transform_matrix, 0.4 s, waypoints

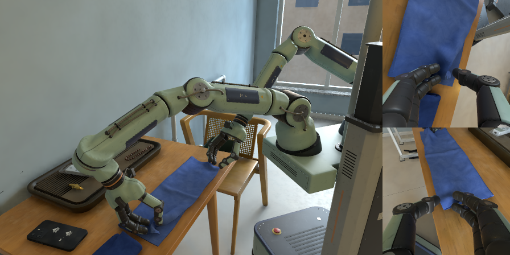R 136 488 787, -27 65 -71, 92 39 0, 26, tips 0 -25 176, 15 23 178, -15 23 178. L -120 813 789, -4 -44 -90, -38 -83 42, 26, tips 0 25 176, 15 -23 178, -15 -23 178. Camera -782 873 1384, 87 -26 -41, -30 -95 -4
right matrix: -0.281 0.920 -0.274 0.136 0.650 0.392 0.651 0.488 0.706 0.005 -0.708 0.787; gripper: 0.026; thumb: 0.000 -0.025 0.176; index: 0.015 0.023 0.178; middle: -0.015 0.023 0.178
left matrix: 0.924 -0.380 -0.040 -0.120 -0.358 -0.826 -0.436 0.813 0.133 0.417 -0.899 0.789; gripper: 0.026; thumb: 0.000 0.025 0.176; index: 0.015 -0.023 0.178; middle: -0.015 -0.023 0.178

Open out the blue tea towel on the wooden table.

right matrix: -0.281 0.920 -0.273 0.246 0.649 0.392 0.652 0.405 0.707 0.006 -0.707 0.877; middle: -0.015 0.024 0.178
left matrix: 0.982 -0.191 -0.005 -0.130 -0.189 -0.969 -0.162 0.808 0.026 0.160 -0.987 0.837
